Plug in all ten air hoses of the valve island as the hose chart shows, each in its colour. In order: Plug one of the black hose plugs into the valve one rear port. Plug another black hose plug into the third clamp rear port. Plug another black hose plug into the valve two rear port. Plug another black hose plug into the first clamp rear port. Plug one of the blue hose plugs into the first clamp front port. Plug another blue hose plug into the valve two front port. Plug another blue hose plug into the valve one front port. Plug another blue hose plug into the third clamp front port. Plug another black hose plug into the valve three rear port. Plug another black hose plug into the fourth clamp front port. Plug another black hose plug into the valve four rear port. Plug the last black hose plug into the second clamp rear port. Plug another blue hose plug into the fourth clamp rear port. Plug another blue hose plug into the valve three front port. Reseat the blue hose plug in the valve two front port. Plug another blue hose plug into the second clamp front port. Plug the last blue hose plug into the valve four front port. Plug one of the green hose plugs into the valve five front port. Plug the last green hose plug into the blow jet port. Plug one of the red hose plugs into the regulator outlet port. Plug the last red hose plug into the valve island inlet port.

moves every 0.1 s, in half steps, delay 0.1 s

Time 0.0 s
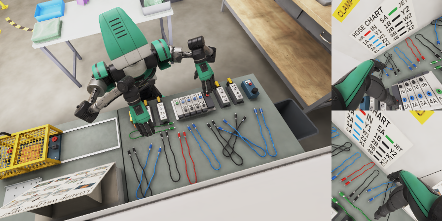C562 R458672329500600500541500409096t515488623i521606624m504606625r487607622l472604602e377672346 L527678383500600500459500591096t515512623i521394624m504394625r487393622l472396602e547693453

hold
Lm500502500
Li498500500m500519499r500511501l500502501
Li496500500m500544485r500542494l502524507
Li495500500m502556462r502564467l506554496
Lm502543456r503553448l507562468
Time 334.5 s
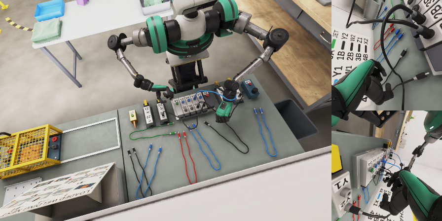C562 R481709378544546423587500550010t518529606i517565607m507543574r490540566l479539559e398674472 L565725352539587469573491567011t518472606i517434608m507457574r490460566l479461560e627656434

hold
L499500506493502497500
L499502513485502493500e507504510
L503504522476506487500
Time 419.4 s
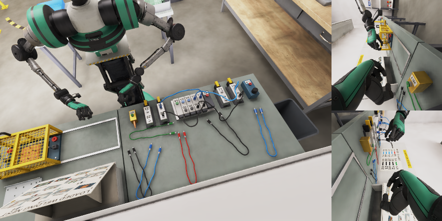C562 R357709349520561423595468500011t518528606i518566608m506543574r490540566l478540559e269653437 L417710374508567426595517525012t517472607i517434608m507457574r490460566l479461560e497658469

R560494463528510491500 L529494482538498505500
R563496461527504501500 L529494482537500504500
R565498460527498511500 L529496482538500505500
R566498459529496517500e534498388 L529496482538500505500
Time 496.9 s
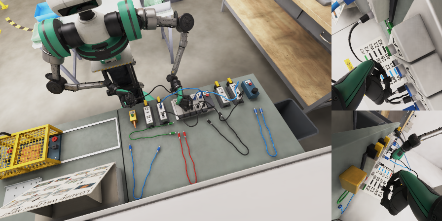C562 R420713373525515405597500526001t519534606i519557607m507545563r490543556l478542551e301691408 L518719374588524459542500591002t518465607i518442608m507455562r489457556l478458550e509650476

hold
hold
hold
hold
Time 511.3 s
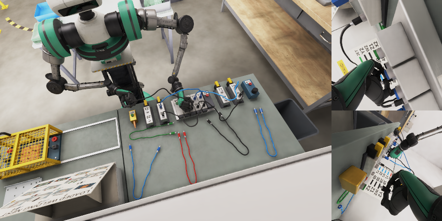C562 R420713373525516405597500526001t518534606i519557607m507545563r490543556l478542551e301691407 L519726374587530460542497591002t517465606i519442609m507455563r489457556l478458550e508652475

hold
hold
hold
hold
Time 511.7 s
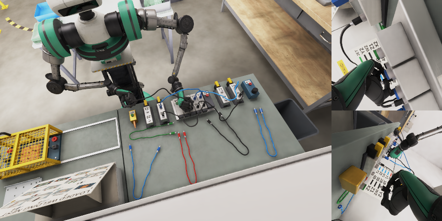C562 R420713373525516405597500526001t518534606i519557607m507545563r490543556l478542551e301691407 L519726374587530460542497591002t517465606i519442609m507455563r489457556l478458550e508652475

hold
hold
hold
hold
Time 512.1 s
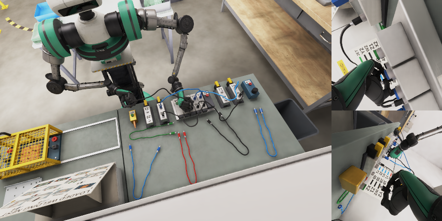C562 R420713373525516405597500526001t518534606i519557607m507545563r490543556l478542551e301691407 L519726374587530460542497591002t517465606i519442609m507455563r489457556l478458550e508652475

Lt499485491
hold
hold
hold
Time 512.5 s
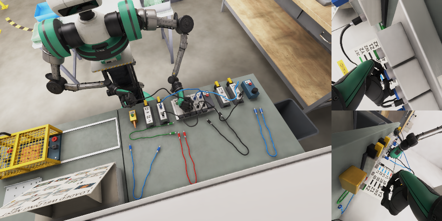C562 R420713373525516405597500526001t518534606i519557607m507545563r490543556l478542551e301691407 L519726374587530460542497591002t516465606i519442609m507455563r489457556l478458550e508652475

hold
hold
hold
hold
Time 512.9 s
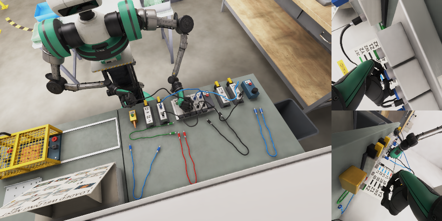C562 R420713373525516405597500526001t518534606i519557607m507545563r490543556l478542551e301691407 L519726374587530460542497591002t516465606i519442609m507455563r489457556l478458550e508652475

hold
hold
hold
hold
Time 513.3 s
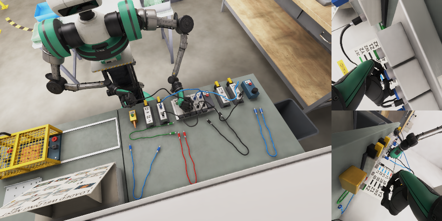C562 R420713373525516405597500526001t518534606i519557607m507545563r490543556l478542551e301691408 L519726374587530460542497591002t516465606i519442609m507455563r489457556l478458550e508652475

hold
hold
hold
L498498501t499488494i503513491
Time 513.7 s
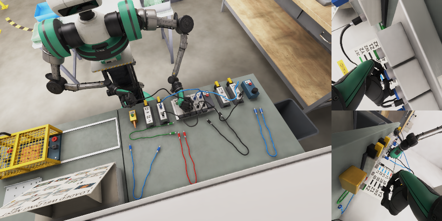C562 R420713373525516405597500526001t518534606i519557607m507545563r490543556l478542551e301691408 L519726374587530460542497591002t516465607i519442609m507455563r489457556l478458550e508652475

L498500501t500496498i501505497
Rt502516491i503486491 Lt500501500i501500500
L497498502t500502500i500499500
L486494507t500502500i500498500
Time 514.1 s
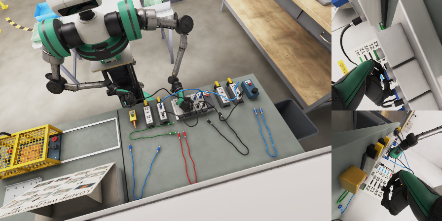C562 R420713373525515405597500526001t518534606i519557607m507545563r490543556l478542551e301691408 L519726374587530460542497591004t516467607i519441609m507455563r489457556l478458550e508652475

L475490513t500503501i500497500
L469484514t500505500i499492499m500501502r500501501l500501501
L471478515t501504500i499494499m500501505r500501502l501503503
L476472512m500502507r500502506l500501504
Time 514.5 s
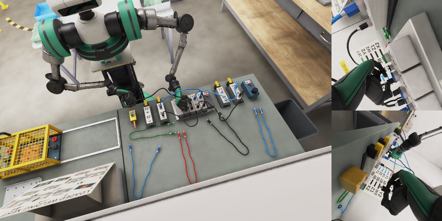C562 R420713373525515405597500526001t518534606i519557607m507545563r490543556l478542551e301691408 L514723377587530460542497590011t516471607i518435608m507456565r490458557l478459551e509650476

L481470508m500501507r500501505l501502504
L491478504m499500506l501501505
Lr501502503l501501504
Lm500500503r501501503l500500503
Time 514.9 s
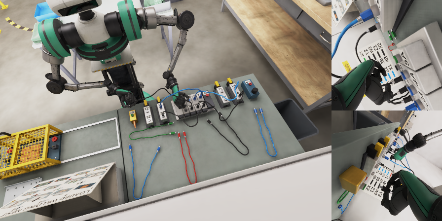C562 R420713373525515405597500526001t518534606i519557607m507545563r490543556l478542551e301691408 L511719378587530460542497590012t517472607i517434608m506457573r490460562l479461557e509646477

Lr500501503l500500502
Lm500500501
hold
Lr500499501
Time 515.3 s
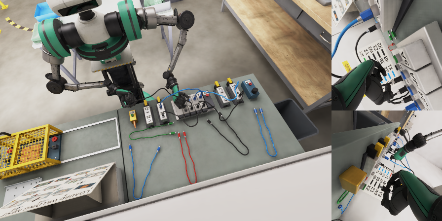C562 R420713373525515405597500526001t518534606i519557607m507545563r490543556l478542551e301691408 L511719378587530460542497591012t517472607i517434608m506457574r490461565l478461559e509646477

Lr500499501
hold
hold
hold
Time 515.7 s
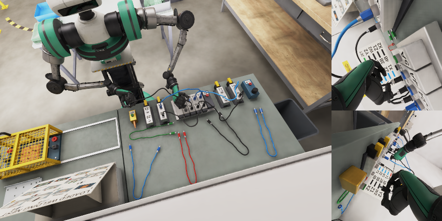C562 R420713373525515405597500526001t518534606i519557607m507545563r490543556l478542551e301691408 L511719378587530460542497591012t517472607i517434608m506457574r490460566l478461559e509647477

hold
hold
hold
hold
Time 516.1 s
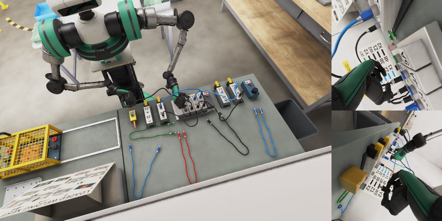C562 R420713373525515405597500526001t518534606i519557607m507545563r490543556l478542551e301691408 L511719378587530460542497591012t517472607i517434608m506457574r490460566l478461559e509647477

hold
hold
R509500499 L490496510500504500500
R522502500 L477492519498506501500
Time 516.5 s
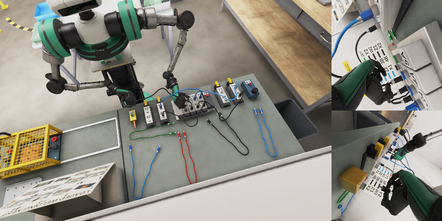C562 R420713373525515405597500526001t518534606i519557607m507545563r490543556l478542551e301691407 L511718378586530460543497590012t517472607i517434608m506457574r490460566l478461559e510646477

R533502499497500499500 L464488532498510501500
R540504499 L459488539497514499500
R543506499497500499500 L456488542496518501500
R543508499497500499500 L456490542496520501500
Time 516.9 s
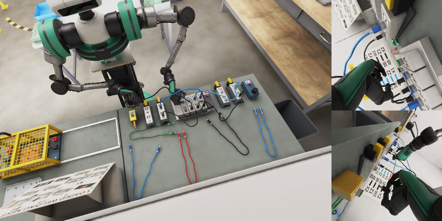C562 R428714372525514404597500525001t518534606i519557607m507545563r490543556l478542551e309694407 L502716385582530451551499586012t517472607i517434608m506457574r490460566l478461559e510639479

R542508498 L463494538496526498500
R544508496498500501500 L470500533495532496500
R543510495e544504494 L476502529495534496500
R543510495 L481502525498534497500
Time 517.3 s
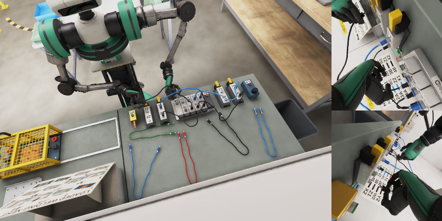C562 R436716372525512404597501525001t518534606i519557607m507545563r490543556l478542551e317697407 L495715391571527435568501574012t517472607i517434608m506457574r490460566l478461559e511633479

R537510494 L488502521498532497500
R531510496t503516491i502486492 L491506516498528497500
R522508497 L494504509499520498500
R515504497 L498502504499514498500
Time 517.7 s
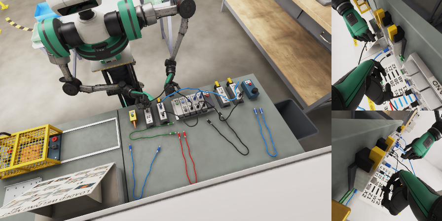C562 R443718371525512404597501525001t518534606i521557607m507545563r490543556l478542551e324697407 L492716394558525422580500559012t517472607i517434608m506457574r490460566l478461559e511629479

R507502500
hold
R500500500
hold
hold
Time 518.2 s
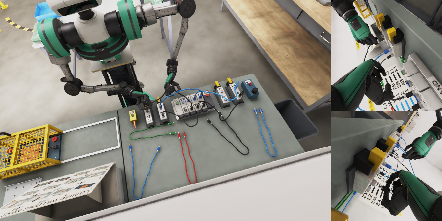C562 R444718371525513404597501525001t518535606i521557607m507545563r490543556l478542551e325697407 L492716394555524420582500557012t517472607i517434608m506457574r490460566l478461559e511628479

hold
hold
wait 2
R500500500499500498500
R500502500498500494500
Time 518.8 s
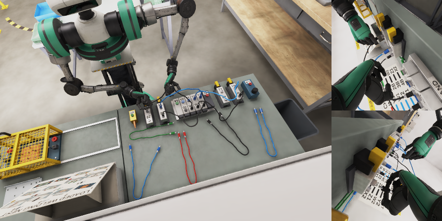C562 R444718371525512404597501525001t518535606i521557607m507545563r490543556l478542551e325697407 L492716394555524420582500557012t517472607i517434608m506457574r490460566l478461559e511628479

R500502500498500490500t504516491
R499502498495500486500
R499504498495500486500
R500504500495500486500
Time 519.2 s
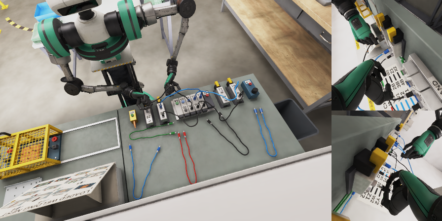C562 R444719370526508404597494525001t519535606i521557607m507545563r490543556l478542551e325698408 L492716394555524420582500557012t517472607i517434608m506457574r490460566l479461559e511628479

R500504500496500488500
R500504500495500486500
R499504498495500486500
R499502498495500486500
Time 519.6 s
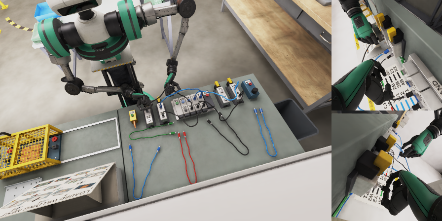C562 R444720370526503404596486526001t519535606i521557607m507545563r490543556l478542551e326698408 L492716394555524420582500557012t517472607i517434608m506457574r490460566l478461559e511628479

R500502500496500488500
R500502500497500492500
hold
hold
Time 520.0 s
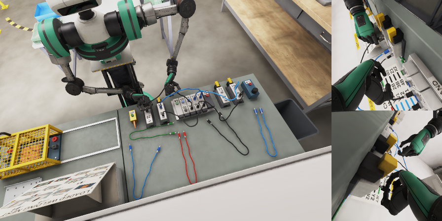C562 R444720370526499404594480526001t519535606i521557607m507545563r490543556l478542551e327698408 L492716394555524420582500557012t517472607i517434608m506457574r490460566l479461559e511628479

hold
hold
hold
Rt504516492i501485491
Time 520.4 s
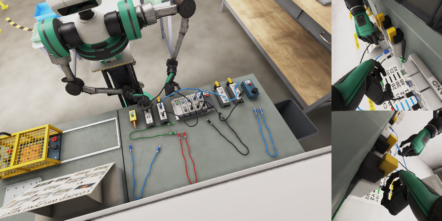C562 R444720370526499404594480526001t519535606i521557607m507545563r490543556l478542551e327698408 L492716394555524420582500557012t517472607i517434608m506457574r490460566l478461559e511628479

hold
hold
Ri503487492
hold
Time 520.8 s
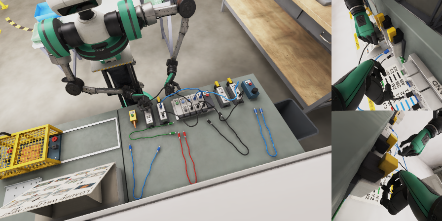C562 R444720370526499404595480526001t522535606i519557607m507545563r490543556l478542551e327698408 L492716394555524420582500557012t517472607i517434608m506457574r490460566l478461559e511628479

hold
hold
hold
Rt500515492i503486492
hold
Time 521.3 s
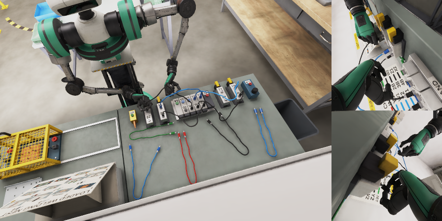C562 R444720370526499404595480526001t522535606i518557607m507545563r490543556l478542551e327698408 L492716394555524420582500557012t517472607i517434608m506457574r490460566l478461559e511628479

hold
hold
hold
hold
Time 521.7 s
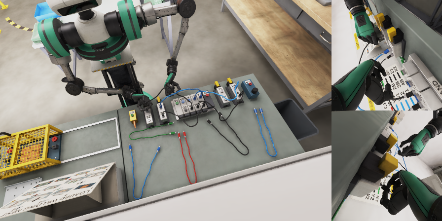C562 R444720370526499404595480526001t521535606i518557608m507545563r490543556l478542551e327698408 L492716394555524420582500557012t517472607i517434608m506457574r490460566l478461559e511628479

hold
hold
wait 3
Rt499515492i503485491
hold
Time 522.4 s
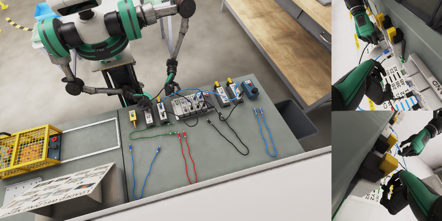C562 R444720370526499404595480526001t521535606i518557608m507545563r490543556l478542551e327698408 L492716394555524420582500557012t517472607i517434608m506457574r490460566l478461559e511628479

hold
hold
hold
hold
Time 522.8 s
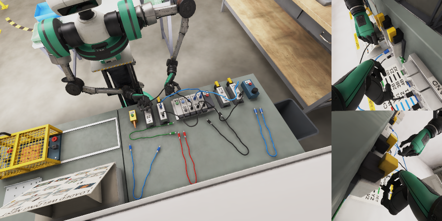C562 R444720370526499404595480526001t519535606i519557608m507545563r490543556l478542551e327698408 L492716394555524420582500557012t517472607i517434608m506457574r490460566l478461559e511628479

hold
hold
hold
Rt501514492i503485489
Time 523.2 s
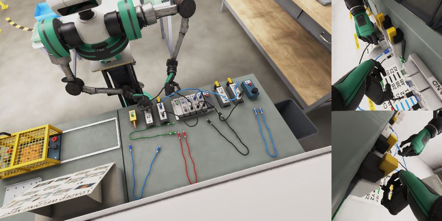C562 R444720370526499404595480526001t519535606i519557608m507545563r490543556l478542551e327698408 L492716394555524420582500557012t517472607i517434608m506457574r490460566l478461559e511628479

hold
hold
hold
hold
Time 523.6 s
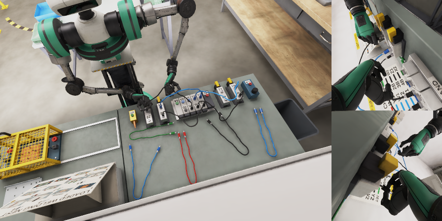C562 R444720370526499404595480526001t519535606i519557607m507545563r490543556l478542551e327698408 L492716394555524420582500557012t517472607i517434608m506457574r490460566l478461559e511628479

hold
hold
hold
hold
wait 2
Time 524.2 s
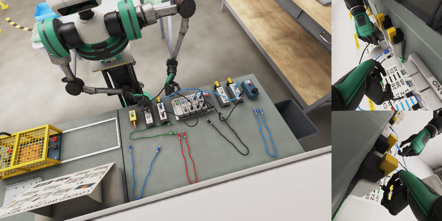C562 R444720370526499404595480526001t519535606i519557607m507545563r490543556l478542551e327698408 L492716394555524420582500557012t517472607i517434608m506457574r490460566l479461559e511628479

R500500500499500503500
R500500500500500507500
R499500498498500511500
R499498498496498512500
R499498498497498514500
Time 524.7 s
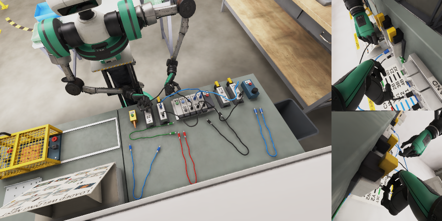C562 R444720370526500404595485526001t519535606i519557607m507545563r490543556l478542551e327698408 L492716394555524420582500557012t517472607i517434608m506457574r490460566l479461559e511628479

R499500498499498513500
R499500498500500510500
hold
R500498500
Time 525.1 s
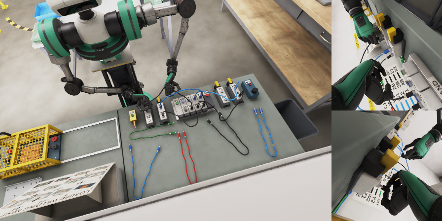C562 R444720369527501404596494527001t519534606i519557607m507545563r490543556l478542551e325698408 L492716394555524420582500557012t517472607i517434608m506457574r490460566l479461559e511628479

hold
hold
hold
hold
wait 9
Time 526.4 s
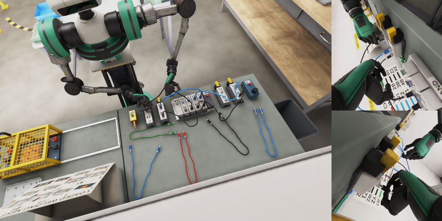C562 R444720369527501404596494527001t519534606i519557607m507545563r490543556l478542551e325698408 L492716394555524420582500557012t517472607i517434608m506457574r490460566l478461559e511628479

hold
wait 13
R500500500
R502502499
R502504499
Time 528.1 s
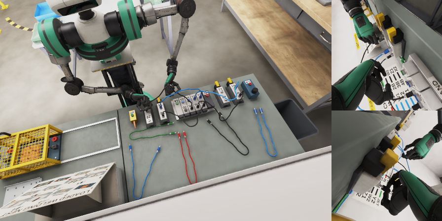C562 R444720369527501404596494527001t519534606i519557606m507545563r490543556l478542551e325698408 L492716394555524420582500557012t517472607i517434608m506457574r490460566l478461559e511628479

R500506500
R500508500
R501508502
R500508500
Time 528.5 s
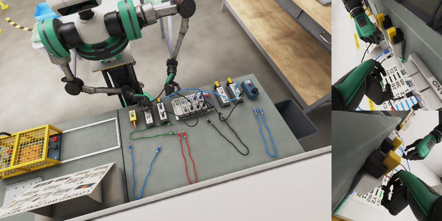C562 R444722369527501404596494527001t519534606i519557606m507545563r490543556l478542551e326698408 L492716394555524420582500557012t517472607i517434608m506457574r490460566l478461559e511628479

R498510501
hold
L500500500
hold
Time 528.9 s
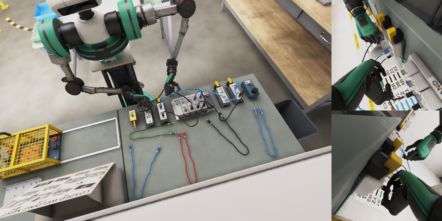C562 R444722369527501404596493527001t518534606i519557606m507545563r490543556l478542551e326698408 L492716394555524420582500557012t517472607i517434608m506457574r490460566l478461559e511628479

hold
hold
R498508501
R498512501
R498516501t501515492i503486492
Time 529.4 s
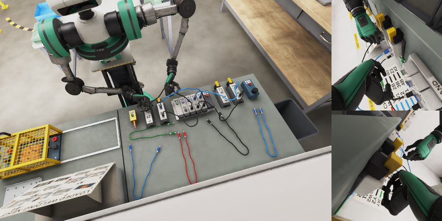C562 R444722370527501404596493527001t518535606i519557607m507545563r490543556l478542551e327698408 L492716395555524420582500557012t517472607i517434608m506457574r490460566l478461559e511628479

R498520501
R498520501
R497520499
R494520499
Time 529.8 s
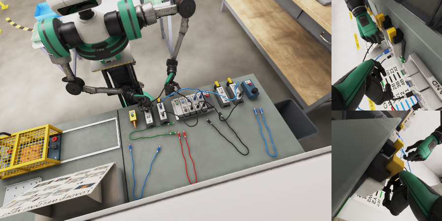C562 R445723370527500404596493527001t514535605i518557607m507545563r490543556l478542551e327698409 L492716395555524420582500557012t517472607i517434608m506457574r490460566l479461559e511628479

R494520499
R496522501
R496522501
R496522501
